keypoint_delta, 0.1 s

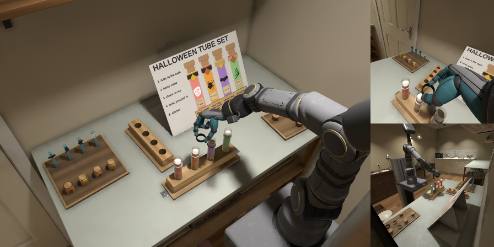R 51 743 623, -33 87 -37, -74 0 67, 15, tips 13 20 104, 13 57 105, 5 38 53. Base. Camera 960, 0 74 67, 100 0 0

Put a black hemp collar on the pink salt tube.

R440513466489501508510500488t502518495i502483494m500500500 B500500500
